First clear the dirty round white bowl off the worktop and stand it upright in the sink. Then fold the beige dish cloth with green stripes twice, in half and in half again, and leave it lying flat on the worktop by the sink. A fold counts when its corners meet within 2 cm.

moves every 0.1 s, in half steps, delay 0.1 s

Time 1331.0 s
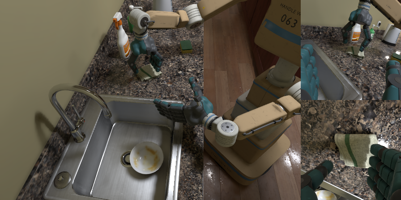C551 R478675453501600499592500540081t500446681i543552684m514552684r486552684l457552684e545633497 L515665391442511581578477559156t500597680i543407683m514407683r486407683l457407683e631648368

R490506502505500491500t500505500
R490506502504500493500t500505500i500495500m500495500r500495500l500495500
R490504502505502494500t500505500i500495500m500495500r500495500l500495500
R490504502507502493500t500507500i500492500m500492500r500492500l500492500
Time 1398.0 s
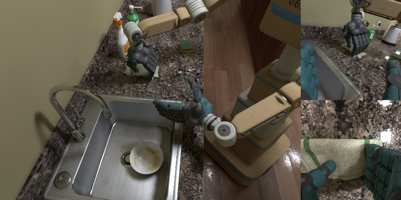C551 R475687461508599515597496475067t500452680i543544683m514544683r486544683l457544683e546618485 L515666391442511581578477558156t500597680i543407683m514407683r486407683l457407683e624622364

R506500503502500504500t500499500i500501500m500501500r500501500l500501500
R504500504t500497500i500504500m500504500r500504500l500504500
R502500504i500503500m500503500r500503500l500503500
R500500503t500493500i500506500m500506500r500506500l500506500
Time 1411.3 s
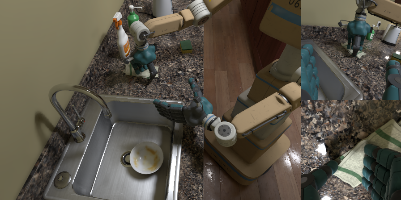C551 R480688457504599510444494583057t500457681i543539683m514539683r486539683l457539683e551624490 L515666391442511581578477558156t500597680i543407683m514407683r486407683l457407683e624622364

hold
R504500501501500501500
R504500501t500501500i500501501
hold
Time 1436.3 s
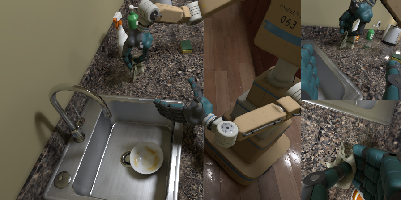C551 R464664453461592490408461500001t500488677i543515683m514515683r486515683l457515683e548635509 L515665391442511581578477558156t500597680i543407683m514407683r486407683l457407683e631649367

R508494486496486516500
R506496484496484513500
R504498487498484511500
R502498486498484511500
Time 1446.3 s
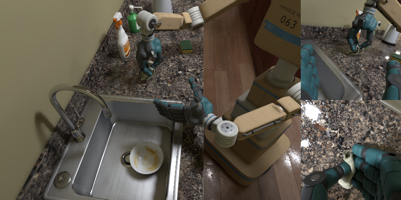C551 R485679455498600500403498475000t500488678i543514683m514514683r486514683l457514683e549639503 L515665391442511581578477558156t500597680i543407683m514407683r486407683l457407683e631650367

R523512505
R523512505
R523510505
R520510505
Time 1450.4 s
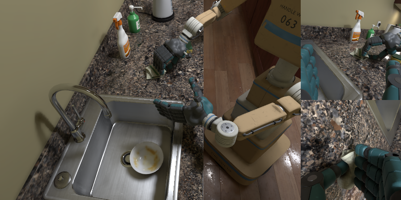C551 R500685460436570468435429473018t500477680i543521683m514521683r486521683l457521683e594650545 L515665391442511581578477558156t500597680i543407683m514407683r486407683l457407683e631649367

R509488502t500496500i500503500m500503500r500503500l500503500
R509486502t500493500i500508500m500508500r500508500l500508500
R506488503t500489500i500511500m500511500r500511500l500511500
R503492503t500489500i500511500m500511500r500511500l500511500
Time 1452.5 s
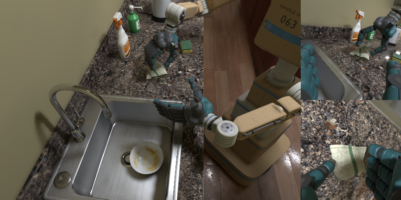C551 R496675460471594484409468474078t500447680i543550683m514550683r486550683l457550683e562639530 L515665391442511581578477559156t500597680i543407683m514407683r486407683l457407683e631649367

R488494489510506477500t500497500i500502500m500502500r500502500l500502500
R488494489511506480500t500492500i500507500m500507500r500507500l500507500
R490496491508506483500t500497500i500502500m500502500r500502500l500502500
R493494493507504487500t500492500i500507500m500507500r500507500l500507500
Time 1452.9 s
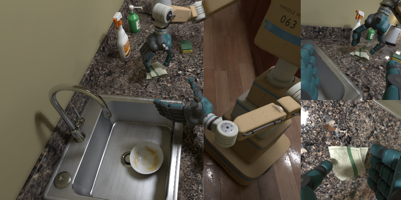C551 R493675458486599491404484477085t500443681i543554683m514554683r486554683l457554683e556640520 L515665391442511581578477559156t500597680i543407683m514407683r486407683l457407683e631649367

R496494496505502491500t500489500i500511500m500511500r500511500l500511500
Rt500484500i500516500m500516500r500516500l500516500
R501496499500502500500t500485500i500513500m500513500r500513500l500513500
Ri500508500m500508500r500508500l500508500
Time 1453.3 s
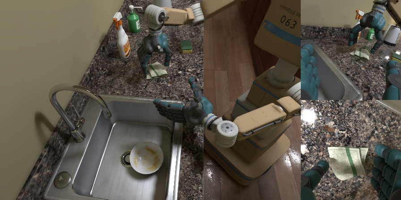C551 R491674457493600494403492478106t500433681i543566683m514566683r486566683l457566683e553639513 L515665391442511581578477559156t500597680i543407683m514407683r486407683l457407683e631650367

R503496500
hold
R504498498500498500500
R507500495
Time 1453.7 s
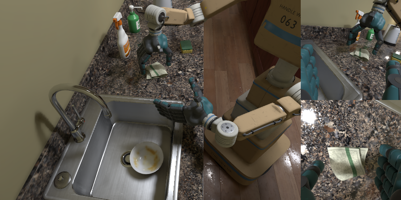C551 R491675457493600494403492479123t500424681i543573684m514573684r486573684l457573684e553639513 L515665391442511581578477558156t500597680i543407683m514407683r486407683l457407683e631649367

R511502491503498500500
R514504491504498498500
R514506488504496498500
R514508488504496498500
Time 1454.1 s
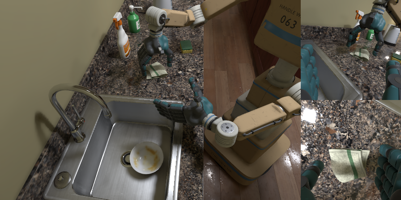C551 R493676455494600496403494477124t500423681i543573684m514573684r486573684l457573684e553642510 L515665391442511581578477558156t500597680i543407683m514407683r486407683l457407683e631649367

R512512487506496497500t500500499
R511514488504496496500
R508514491503496497500
R507512495504496498500
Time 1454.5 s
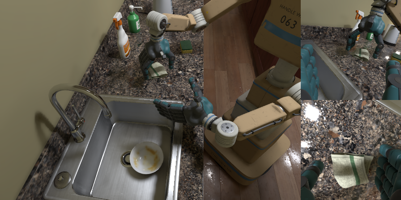C551 R495679452497600498404497474124t500423680i543573684m514573684r486573684l457573684e554644505 L515665391442511581578477559156t500597680i543407683m514407683r486407683l457407683e631649367

R506512497504496498500
R503512497504496498500
R503512497
R506512497
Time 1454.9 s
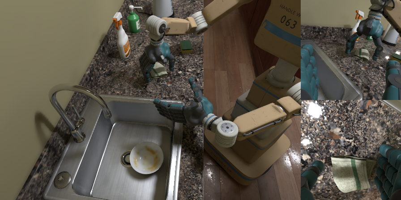C551 R495683452499600502404499470124t500423680i543573684m514573684r486573684l457573684e555646501 L515665391442511581578477559156t500597680i543407683m514407683r486407683l457407683e631649367

R506512500
R504510498
R503506500
R504504501
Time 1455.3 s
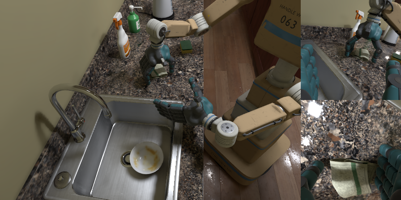C551 R495686451499600501405499470124t500423680i543573684m514573684r486573684l457573684e556647501 L515665391442511581578477559156t500597680i543407683m514407683r486407683l457407683e631649367

hold
hold
hold
R497496500501498501500t500506500i500495500m500495500r500495500l500495500
R494498500
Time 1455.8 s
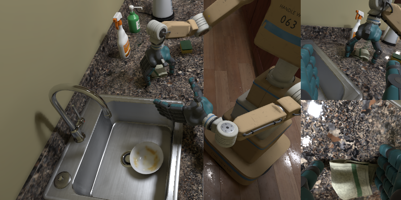C551 R496687451499600502404499470124t500423680i543573684m514573684r486573684l457573684e557648501 L515665391442511581578477558156t500597680i543407683m514407683r486407683l457407683e631649367

R497500497t500502500i500500499m500500499r500500499l500500499
R501502499t500506501i500498500m500498500r500498500l500498500
R503500500499500499500t500502500
R503500500497500497500t500505501
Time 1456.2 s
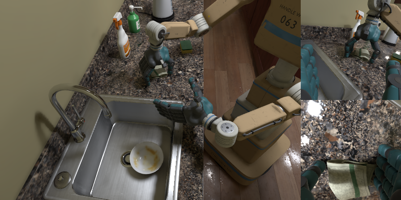C551 R494688451498600502405499469116t500428680i543570683m514570683r486570683l457570683e556648500 L515665391442511581578477558156t500597680i543407683m514407683r486407683l457407683e631649367

R503498500497500497500t500501500
Rt500499500i500499500m500499500r500499500l500499500
Rt500499500
hold
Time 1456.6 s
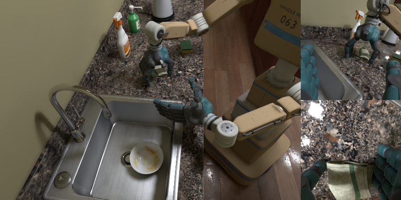C551 R494689451500600501405500469113t500430680i543568683m514568683r486568683l457568683e556647501 L515665391442511581578477558156t500597680i543407683m514407683r486407683l457407683e631649367

hold
Rt500501500i500499500m500499500r500499500l500499500
R506496500t500505500i500498500m500498500r500498500l500498500
R507496501499498501500t500501500i500499500m500499500r500499500l500499500
R509496502t500505500i500497500m500497500r500497500l500497500
R509496502t500502500
Rt500503500i500499500m500499500r500499500l500499500
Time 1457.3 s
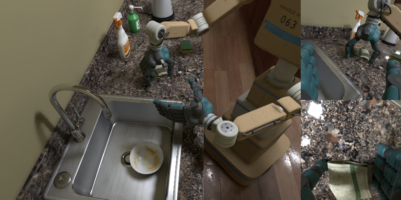C551 R495689451500600500405500469109t500432680i543567683m514567683r486567683l457567683e557648502 L515665391442511581578477558156t500597680i543407683m514407683r486407683l457407683e631649367

R506496500t500510500i500496500m500496500r500496500l500496500
R506496500500498500500t500503500i500495500m500495500r500495500l500495500
R506496500t500507500i500496500m500496500r500496500l500496500
R506496500t500499500
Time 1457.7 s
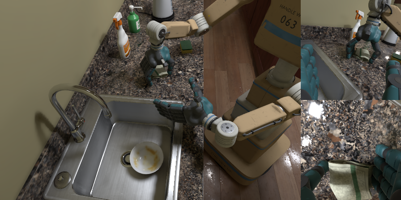C551 R496689452500600500405500468100t500437680i543563683m514563683r486563683l457563683e557648502 L515665391442511581578477558156t500597680i543407683m514407683r486407683l457407683e631649367

Ri500499500m500499500r500499500l500499500
hold
hold
R500496500t500497500i500501500m500501500r500501500l500501500
Rt500497500i500502500m500502500r500502500l500502500
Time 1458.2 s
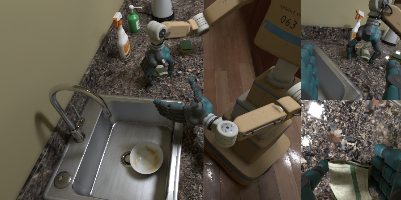C551 R496689452500600500405500468098t500437680i543561683m514561683r486561683l457561683e557648502 L515665391442511581578477558156t500597680i543407683m514407683r486407683l457407683e631649367

R497494500500502503500t500494500i500504500m500504500r500504500l500504500
R496492499499502504500t500497500i500502500m500502500r500502500l500502500
R496490499497502506500t500493500i500506500m500506500r500506500l500506500
R499490499498502509500t500497500i500502500m500502500r500502500l500502500
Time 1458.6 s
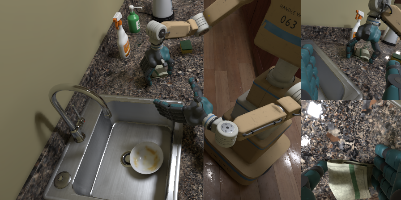C551 R495688451498600499405498469105t500433681i543564683m514564683r486564683l457564683e557648503 L515665391442511581578477558156t500597680i543407683m514407683r486407683l457407683e631649367

R501490499498502509500t500494500i500505500m500505500r500505500l500505500
R506490500496500510500t500497500i500502500m500502500r500502500l500502500
R504490501496500510500i500502500m500502500r500502500l500502500
R504492501499500507500i500501500m500501500r500501500l500501500
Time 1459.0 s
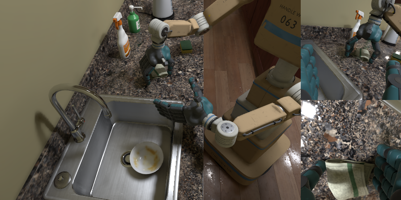C551 R494687451492600497405492470113t500429681i543568683m514568683r486568683l457568683e558648505 L515665391442511581578477558156t500597680i543407683m514407683r486407683l457407683e631649367

hold
R503496500
R503496500499500501500
hold
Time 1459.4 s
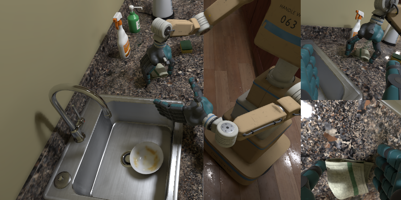C551 R494686451489599497405488470114t500429681i543568683m514568683r486568683l457568683e559649506 L515665391442511581578477558156t500597680i543407683m514407683r486407683l457407683e631649367

R504496501500500500500
hold
Rt500502500i500497500m500497500r500497500l500497500
R507498501t500501500i500499500m500499500r500499500l500499500
